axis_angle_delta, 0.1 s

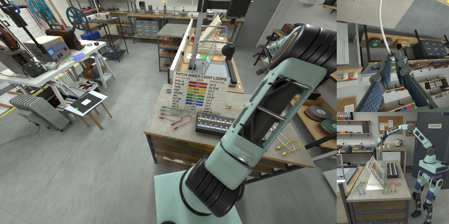R 499 -635 1213, 20 -74 -64, 97 26 0, 10. Base. Camera -4 123 1586, 64 -10 -76, -16 -99 0

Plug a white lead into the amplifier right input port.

position: 0.1 0.0 4.5; rotation: -0.27 -0.95 0.12 0.1; gripper: 0.0
base: 0.0 0.0 0.0
